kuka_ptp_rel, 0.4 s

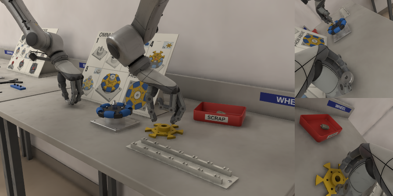R joints 94 17 -105 83 -115 79 -52, 596 25 846, -1 0 -100, 83 -56 -1, 37, tips 14 24 134, 25 77 136, 7 78 135, -11 43 71. L joints 67 98 -118 130 78 -5 -19, 398 400 824, 0 0 -100, -54 84 0, 21, tips 15 -31 134, 27 -70 134, 8 -66 134, -11 -46 60. Torso joints 734. Camera 243 -661 1114, 39 88 -26, 91 -40 0

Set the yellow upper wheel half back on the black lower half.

R: PTP_REL {A1 -1.82, A2 -1.38, A3 -0.90, A4 -2.07, A5 -1.29, A6 -1.07, A7 0.24}
R: GRIP(29.8)
R: SET_thumb({thumb_x 0.7, thumb_y 5.2, thumb_z 0.0})
R: SET_index({index_x 0.0, index_y -4.0, index_z 0.0})
R: SET_middle({middle_x 0.0, middle_y -3.8, middle_z 0.1})
L: PTP_REL {A1 0.04, A2 -0.03, A3 -0.03, A4 -0.03, A5 0.09, A6 0.00, A7 -0.07}
L: GRIP(6.3)
L: SET_thumb({thumb_x -0.1, thumb_y 1.4, thumb_z 0.2})
L: SET_middle({middle_x 0.4, middle_y -2.3, middle_z 1.0})
